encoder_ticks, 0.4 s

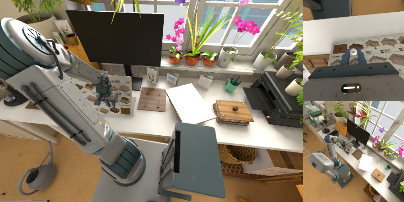R joints 22 28 -41 129 34 33 -2, 269 -317 143, 0 0 -100, 100 6 0, 23. Torso joints 505. Base. Head -80 53. Camera -64 77 774, 10 -60 -80, -99 -17 0
2294,2367,1585,3520,2436,2425,2025,23,505,0,0,2048,1135,2647

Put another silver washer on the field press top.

2469,2301,1539,3575,2377,2422,1843,1,505,0,0,2048,1135,2647
